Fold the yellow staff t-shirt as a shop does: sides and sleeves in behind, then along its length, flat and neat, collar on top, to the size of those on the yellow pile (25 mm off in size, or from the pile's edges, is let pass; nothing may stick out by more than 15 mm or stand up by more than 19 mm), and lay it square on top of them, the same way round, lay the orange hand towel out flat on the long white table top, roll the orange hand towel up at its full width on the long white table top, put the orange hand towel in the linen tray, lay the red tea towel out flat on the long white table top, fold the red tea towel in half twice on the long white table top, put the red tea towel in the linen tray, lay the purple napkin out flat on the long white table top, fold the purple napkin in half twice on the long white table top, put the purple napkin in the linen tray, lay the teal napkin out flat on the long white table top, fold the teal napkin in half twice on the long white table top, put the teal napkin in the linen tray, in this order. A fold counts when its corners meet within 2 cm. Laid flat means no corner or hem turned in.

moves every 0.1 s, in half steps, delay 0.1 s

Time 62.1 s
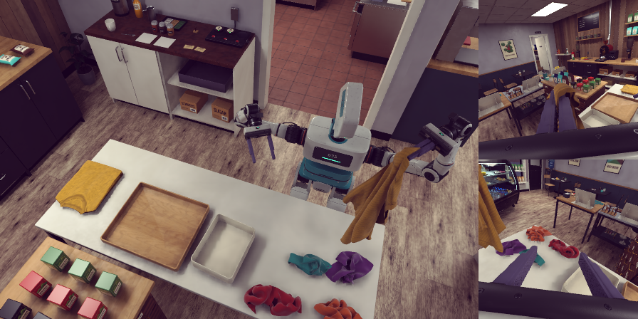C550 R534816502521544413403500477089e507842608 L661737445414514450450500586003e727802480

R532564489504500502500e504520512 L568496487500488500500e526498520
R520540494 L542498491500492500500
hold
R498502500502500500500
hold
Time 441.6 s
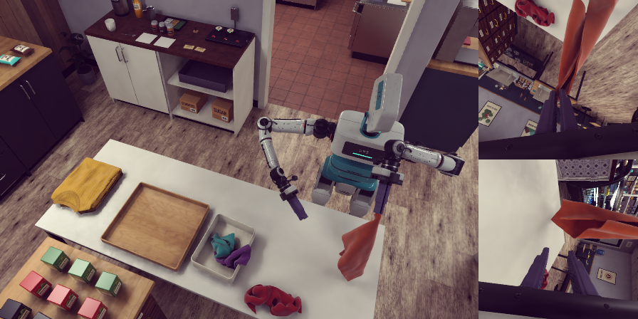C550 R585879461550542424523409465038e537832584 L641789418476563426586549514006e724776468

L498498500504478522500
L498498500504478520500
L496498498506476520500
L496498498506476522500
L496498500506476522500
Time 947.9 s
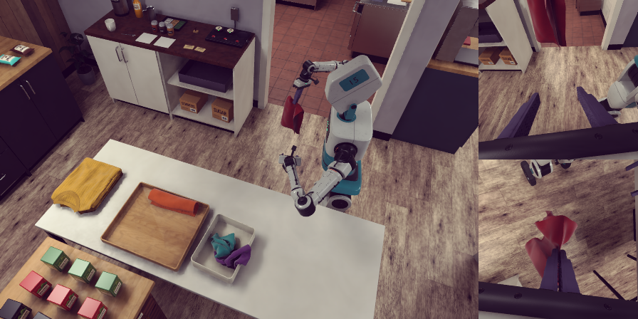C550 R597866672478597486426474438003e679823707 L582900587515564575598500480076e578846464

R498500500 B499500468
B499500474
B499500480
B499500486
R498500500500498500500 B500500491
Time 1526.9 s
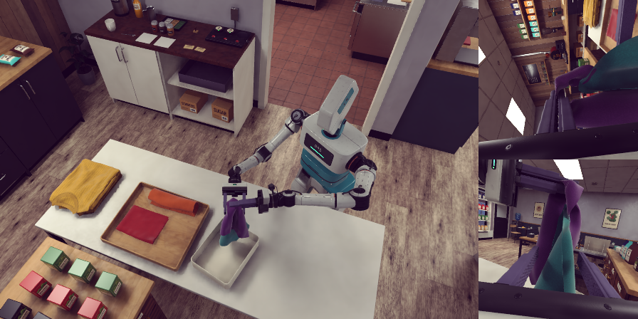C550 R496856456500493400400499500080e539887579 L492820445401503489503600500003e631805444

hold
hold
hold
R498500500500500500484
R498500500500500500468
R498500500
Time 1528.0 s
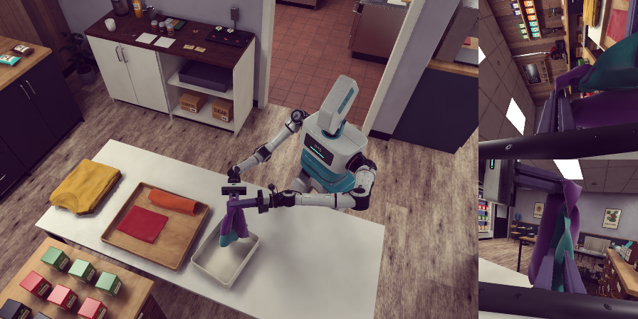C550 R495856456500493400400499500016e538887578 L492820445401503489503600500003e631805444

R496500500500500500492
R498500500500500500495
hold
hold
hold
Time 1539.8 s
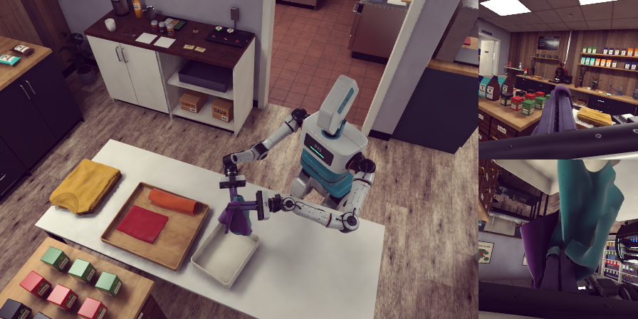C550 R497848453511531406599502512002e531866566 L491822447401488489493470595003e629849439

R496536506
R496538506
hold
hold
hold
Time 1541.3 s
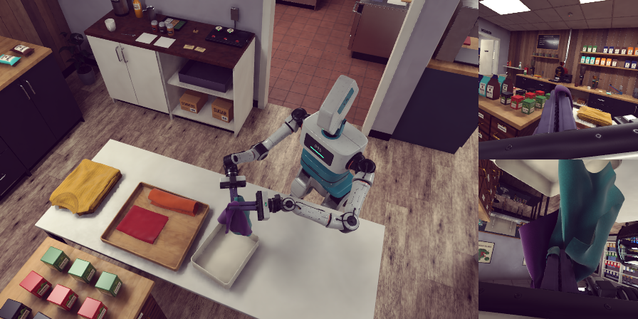C550 R497850454510532406599503512002e531868567 L491823447401489490493471595004e629849439

hold
hold
hold
hold
L502474496502498508500
hold
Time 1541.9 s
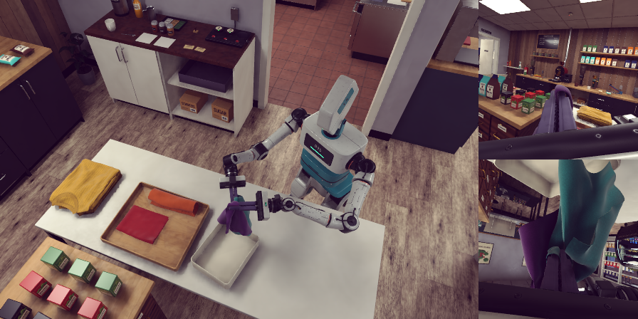C550 R497850454511532406599503512002e531868567 L491823447401488489493471595004e629850440

R496542504
R496546506512502496500
R496548508514502496500
R496550510
R496550508514500496500
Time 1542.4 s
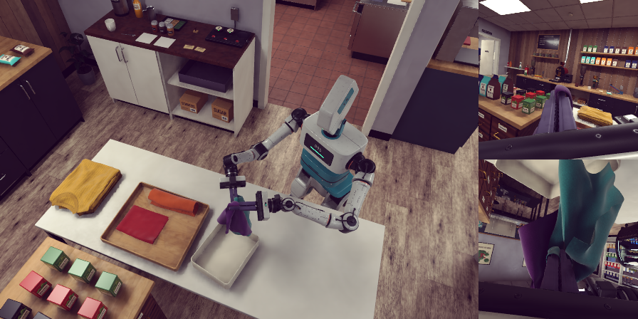C550 R497851454510533406599503512002e531868567 L491823447401489489493471595004e629850440

hold
hold
hold
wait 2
R496550508514502496500
R496554510516502496500
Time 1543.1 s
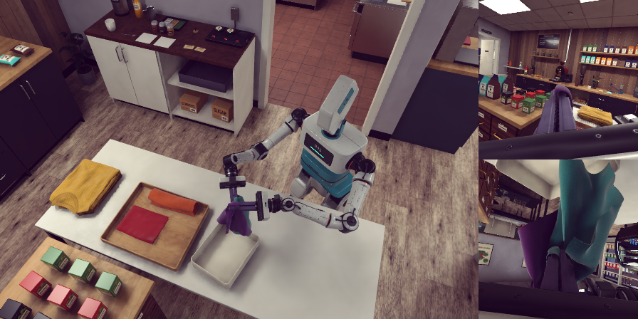C550 R497851454510533406599503512002e531868567 L491824447401489489493471595004e629850440

R496558510
R496558510516500496500
hold
R496554508
hold
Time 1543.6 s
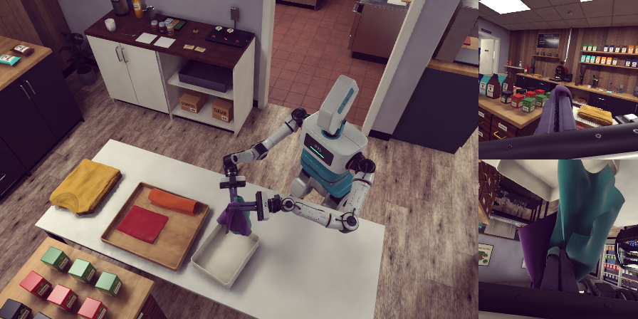C550 R496852455510534407599504512002e531869568 L491824447401489489493471596004e629850440

hold
hold
hold
hold
R498558508518502494500
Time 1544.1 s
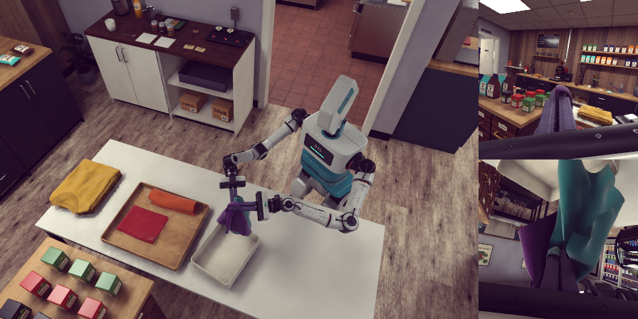C550 R496852455510534407599504512002e531869568 L491824447401489489493471596004e629850440

R496562510
R496564512518502496500
R496564512
R496562510518500494500
R496562510518500494500
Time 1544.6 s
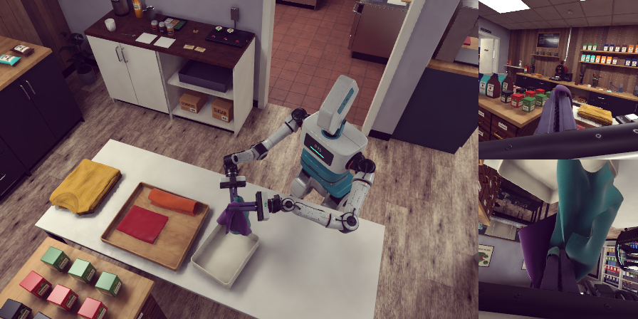C550 R496853456510536407599504512003e531869568 L491825447401490490493471596004e629850440

hold
hold
hold
hold
hold
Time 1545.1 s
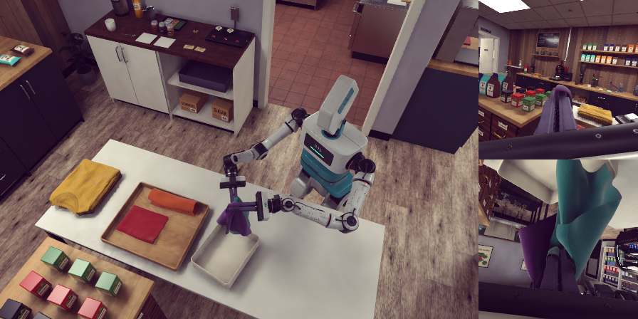C550 R496854456510536407599504512003e531869568 L491825447401490490493471596004e629850440

hold
hold
hold
hold
hold
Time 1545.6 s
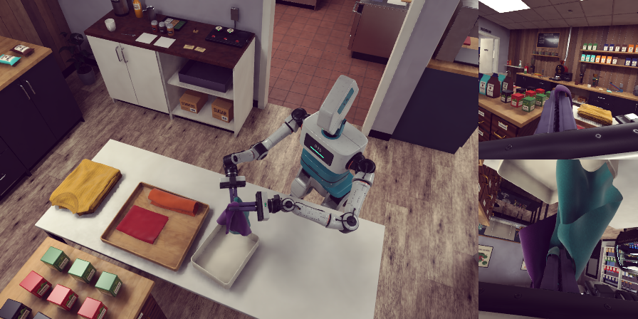C550 R496854456510536407599504512003e531869568 L491825447401490490493471596004e629850440

hold
hold
hold
hold
hold
hold
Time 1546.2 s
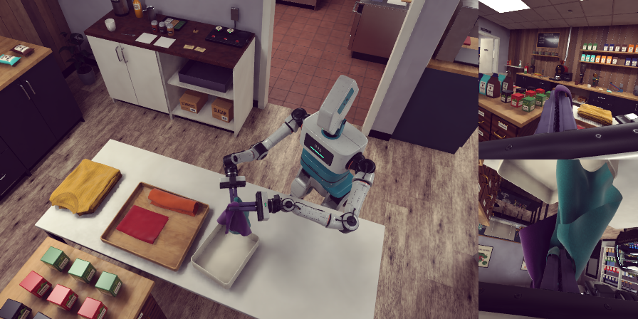C550 R496854456510536407599504512003e531869568 L491825447401490490493471596004e629850440

hold
R496560508520504488500 L504452490508500512500
R496560508522508482500 L504450490512500514500
R498562510522508480500 L504450490514500514500
R496566510522508480500 L504448490514500514500
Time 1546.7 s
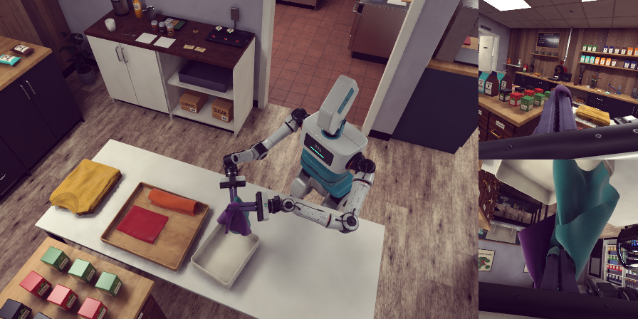C550 R496853456509537408600497509003e531869568 L491825447401490490494467594004e629851440

R496566510 L506448490510498514500
hold
L504448490506498514500
hold
hold
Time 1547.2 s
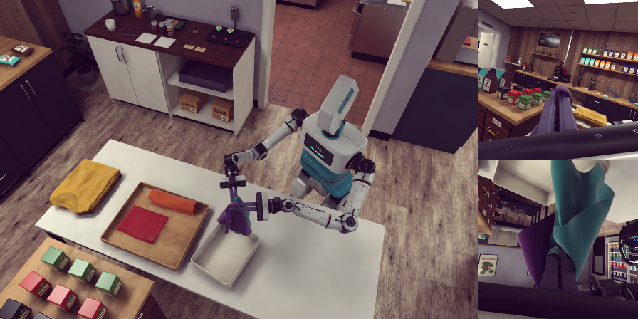C550 R496853456509537408600494507003e531869568 L491825447401489490495463593004e628852440

hold
hold
hold
hold
hold
R496568510520504486500 L506444490508498514500
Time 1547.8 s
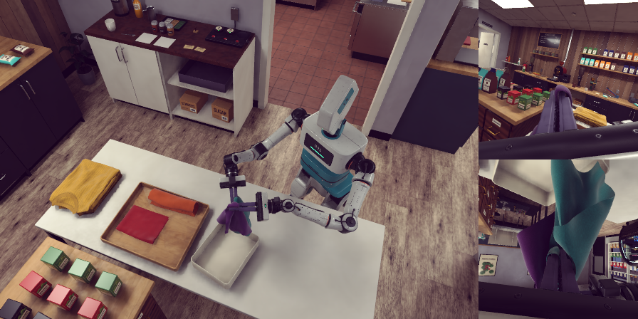C550 R496853456509537408600494507003e531869568 L491825447401489490495463593004e628852440

R496570512522506482500 L506442488512500516500
R496574512524508480500 L504442488514500516500e494502504
R494576512524508482500 L506440488514500516500
R494576514522504486500 L506438488510498516500
hold
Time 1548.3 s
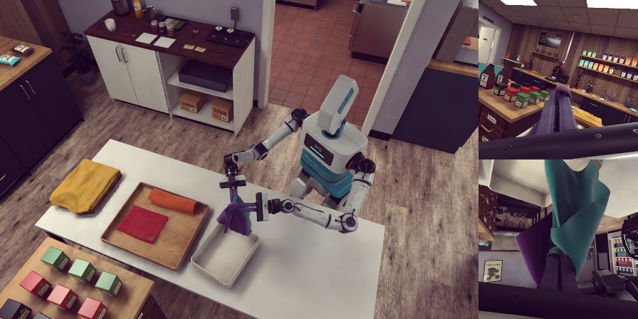C550 R497853456509537408599485504003e531868567 L491825447401488490496456590004e628853440

hold
hold
hold
hold
hold
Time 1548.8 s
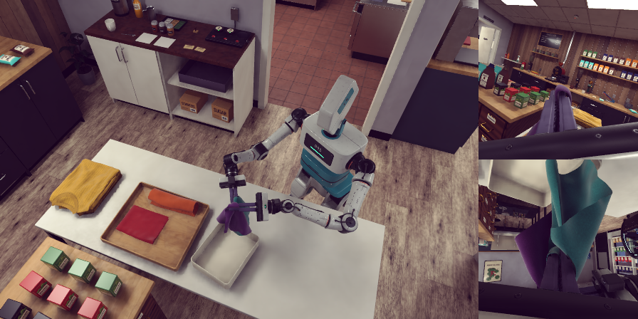C550 R496853456509537408599485504003e531868567 L491825447401488490496456590004e628853440

hold
R496580512524504488500 L506436486508498516500
R496582514526506486500 L506434486
R494584514526506486500 L506432486508498518500
R494586516526504486500 L506430486508498518500
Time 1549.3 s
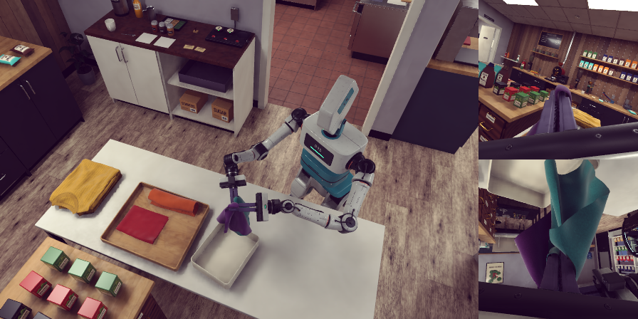C550 R497853456509538408598482502003e531868567 L491825447401488490497454589005e628854441

L506430486508498518500
L508428486
hold
hold
hold
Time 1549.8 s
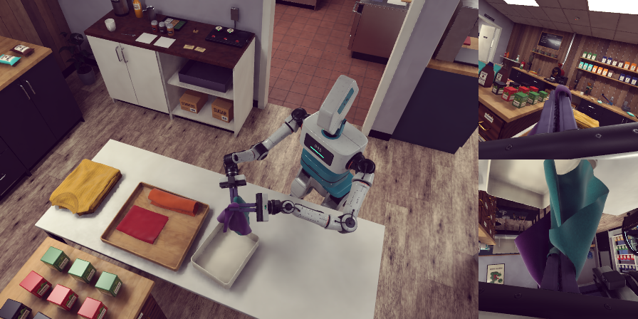C550 R497853456509538408598481502003e531868567 L491825447401487490497453588005e628854441

hold
hold
hold
hold
hold
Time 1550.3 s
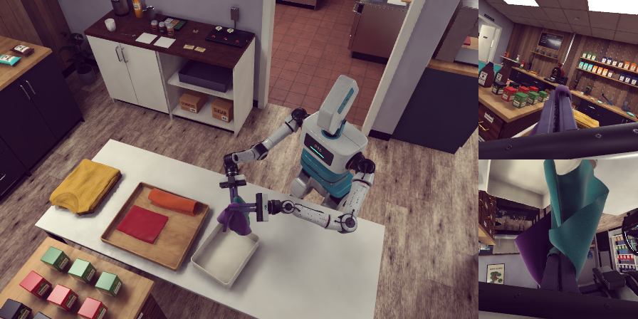C550 R497853456509538408598481502003e531868567 L491825447401487490497453588005e628854441

hold
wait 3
R492590516526504490500 L506426486506498518500
R492592516528504488500 L506424484
R492596518528504488500 L508420484508498518500
R494598518 L508418484508498520500
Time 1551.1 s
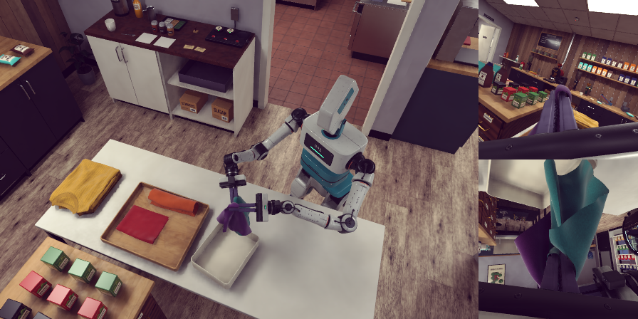C550 R497853456509539408598480501003e531868567 L491825447401487491498453588005e628854441

L508418484
R500500500500500500500 L500500500500500500500
hold
hold
hold
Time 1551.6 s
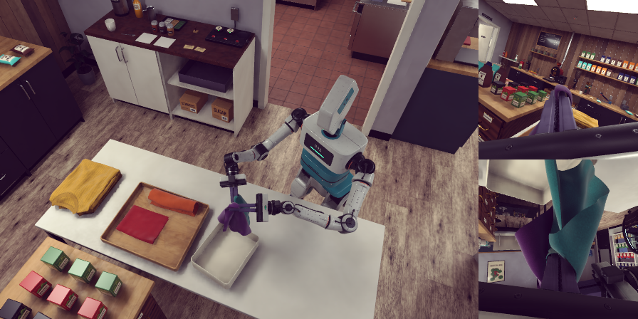C550 R497851456509536407598481502003e532868567 L491826447401487492498453588004e628855441

hold
hold
hold
hold
hold
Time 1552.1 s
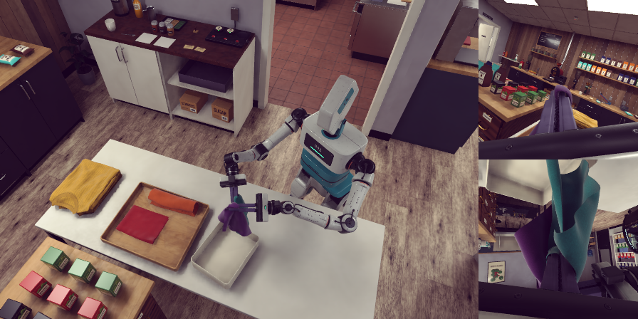C550 R497851456509536407598481502003e532869567 L491826447401487491498453588004e628855441

hold
hold
hold
hold
hold
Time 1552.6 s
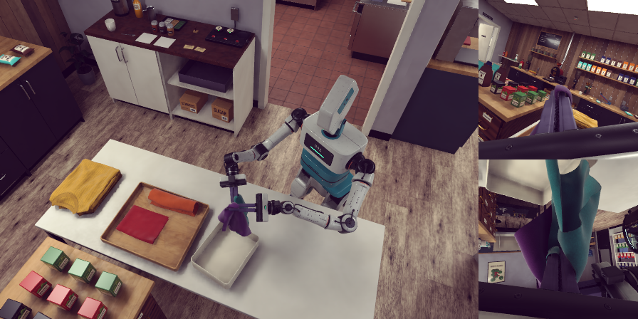C550 R497851456509536407598481502003e532869567 L491826447401487492498453588004e628855441

hold
hold
hold
hold
hold
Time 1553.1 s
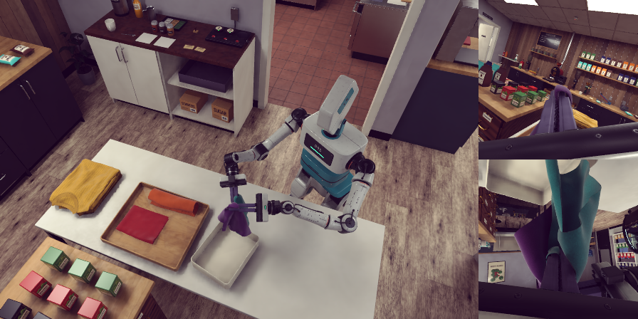C550 R497851456509536407598481502003e532869567 L491826447401487492498453588004e628855441

R498518502504500500500
R498518504502496512500
R498518504498492524500 L500496496500498502500
R498516504496492528500
R496516502497492530500 L500496498498498502500
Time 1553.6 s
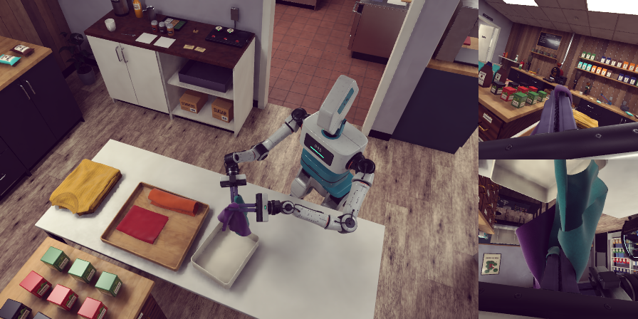C550 R497851456508534406600497507002e532870568 L491826447401487491498454589004e628855441

R496514502497490532500 L500496498498496502500
R498514504495490530500
R498512504495490530500 L498500498500498502500
R498512502495492532500 L498500498498498502500
R498510502495492532500 L500498498
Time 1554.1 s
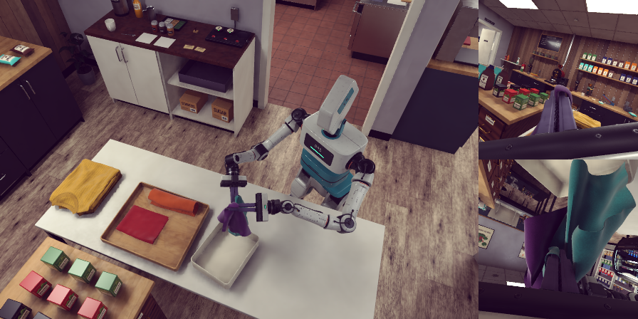C550 R497851456506529404595528515002e532873570 L491825447402486489497456590004e628856442

R498508502495490530500 L500498498498498500500
R498508502495490530500 L500500500498498500500
R498508502495490532500 L500500500498498500500
R498506502495492534500e494504514
R498504502495494536500
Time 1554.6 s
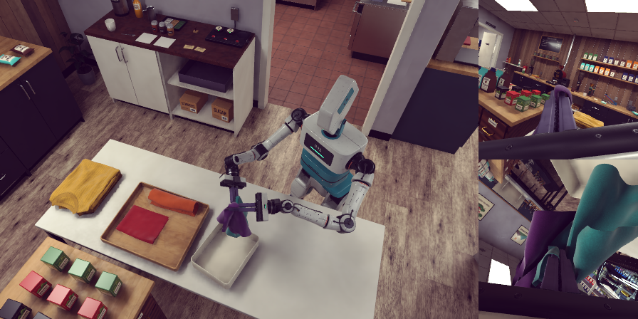C550 R496851456507524403581556519002e532875573 L491825447402485488496458591004e627857442

R498502502495494536500
R498502502497492536500 L500498500
R498504502497492538500
R498502502495494538500
R500500500495494536500 L500498500
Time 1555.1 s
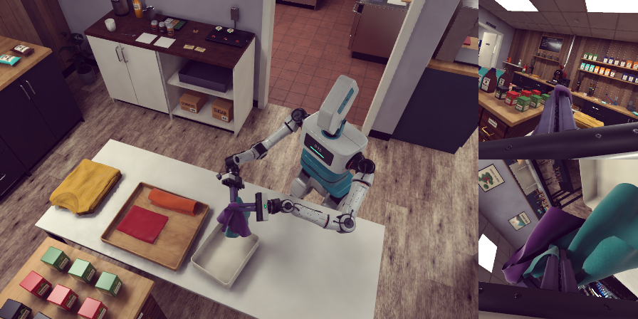C550 R496851457505521402556581520002e531876575 L491825447402485488496458591003e627856442

R500500500495494536500
R498500502495494538500
R498500502495492538500
R498500502495492536500
R500498500495494536500 L500498498
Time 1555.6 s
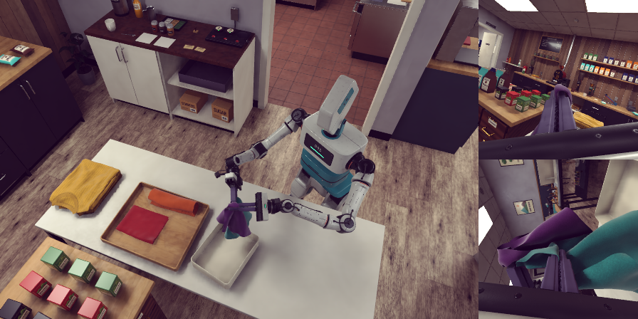C550 R496851457505518402523596518002e531877577 L491825447402485488496458591003e627856442

R500498500495496536500
R500498500495496536500 L500496500
R498498502495496536500
R498498502495496536500 L500498500
R500498500495496536500 L500496500
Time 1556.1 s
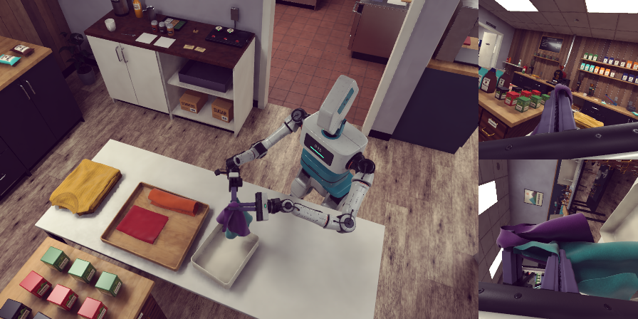C550 R496851457503514401488598513002e531878578 L491824447402485488496458590003e627856442

R500498500495496536500
R500500502495498536500 L500498500
R498500502495498536500 L500498500
R500498500497496536500 L500496500
R500498500497496536500 L500496500
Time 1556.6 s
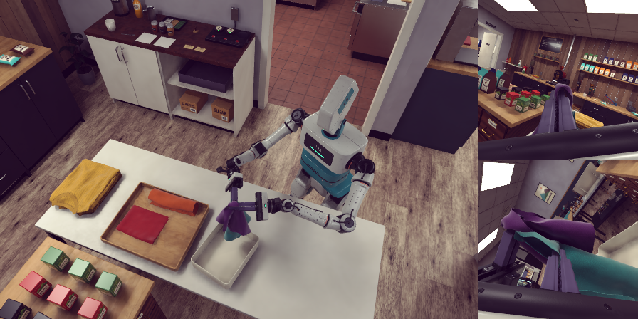C550 R496850457502510401454589508002e531879580 L491823447402485488496458590003e627855442

R500498500495496536500 L500496500
R500500500495498536500 L500496500
R498498500495498536500 L500496500
R498498502497498538500 L502494500
R498498502497500538500 L500494500
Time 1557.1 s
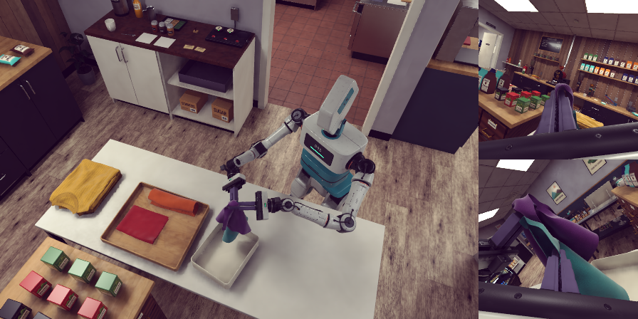C550 R496850458502507400426567503002e531880581 L491822447402485488495458590003e627854441

R500498500495500536500 L500494500
R498498500495500536500 L500494500
R498498500495500536500 L500494500
R500500502497500536500 L500494500
R500500502497500538500 L500494500
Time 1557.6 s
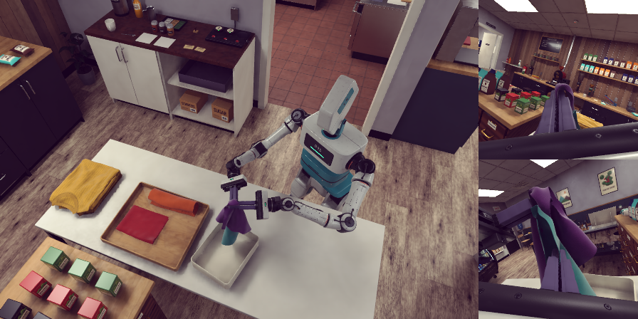C550 R495850458500503400407538501002e532881582 L491820447402485488496458590003e627853441

R500498500497500538500 L500494500
R500498500497500536500 L500494500
R500500500495500536500 L500494500
R500500500495500534518 L500492500
R498498500498500520500
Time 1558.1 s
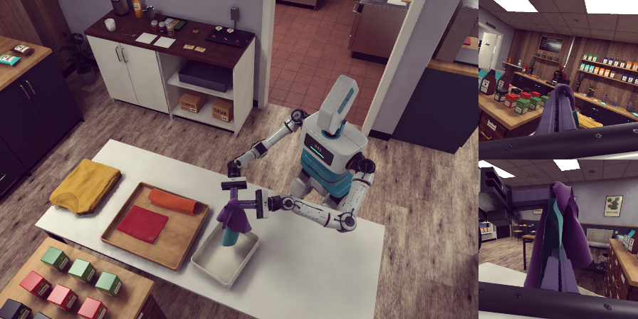C550 R495849458500499400400504500002e533882582 L491819447402485488496458590003e627852441

R498498502500500506500
R500500502500500502500
hold
hold
R500500500500500500520
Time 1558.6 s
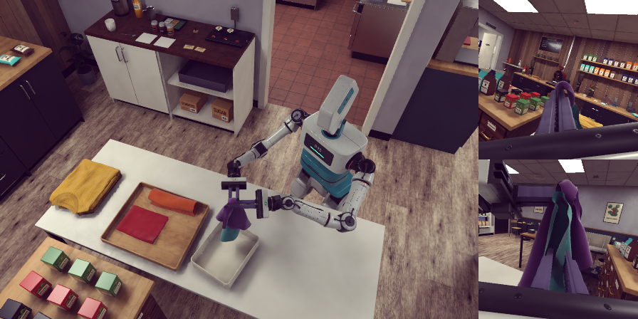C550 R495849458500499400400500500020e532882582 L491818447402485488496458590003e627851441

hold
hold
hold
R500500502500502500507
R502504520500506500500
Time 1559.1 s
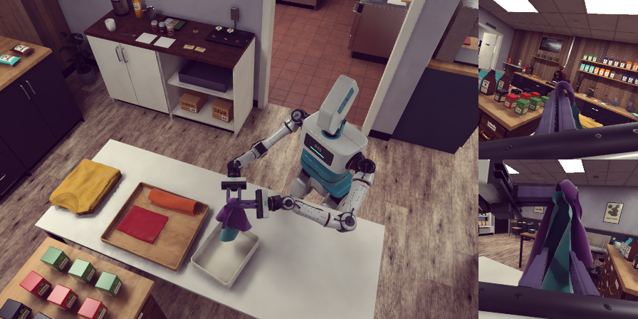C550 R495849458499499400400500501047e533882582 L491818447402485488496458590003e627851441

R507510542500510500507
R509512552500510500500
R509510550500510500506
R509510548500512500500
R507508546498512500500
